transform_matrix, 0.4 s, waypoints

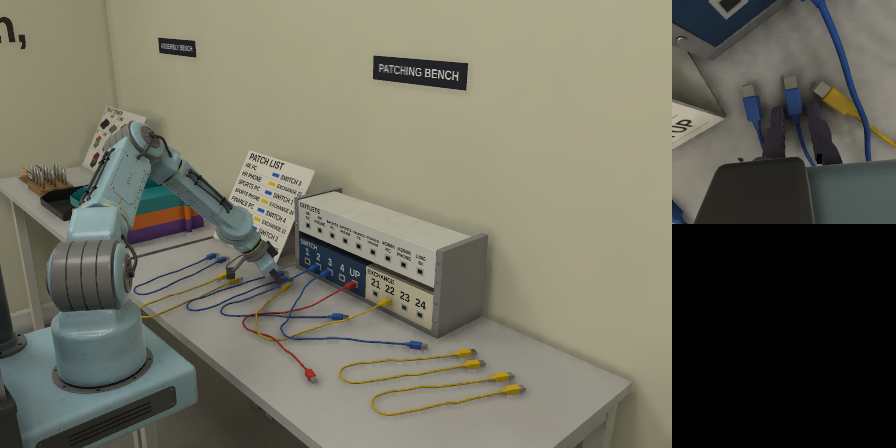R 624 259 765, 53 -19 -83, -34 -94 0, 22. Base. Camera -250 -969 1446, 62 71 -33, 75 -66 0
matrix: 0.779 -0.341 0.526 0.624 -0.285 -0.940 -0.188 0.259 0.558 -0.003 -0.830 0.765; gripper: 0.022
base: 0.000 0.000 0.000

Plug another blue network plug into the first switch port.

matrix: 0.780 -0.341 0.525 0.624 -0.284 -0.940 -0.188 0.259 0.558 -0.002 -0.830 0.765; gripper: 0.008
